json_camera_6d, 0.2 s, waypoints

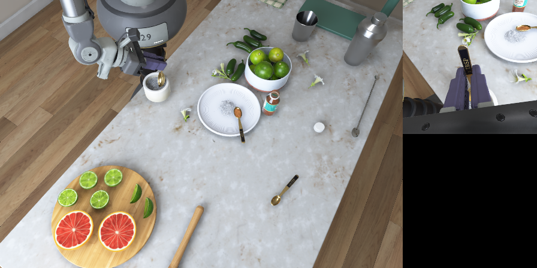R -123 -213 908, 76 3 65, 35 82 -45, 10. Camera 839, 1 -47 -88
{"arm": {"position": [-0.123, -0.213, 0.908], "rotation": [0.551, -0.567, -0.612, 0.352, 0.823, -0.445], "gripper": 0.010}}

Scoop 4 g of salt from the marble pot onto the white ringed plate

{"arm": {"position": [-0.123, -0.210, 0.915], "rotation": [0.598, -0.563, -0.571, 0.353, 0.824, -0.443], "gripper": 0.000}}
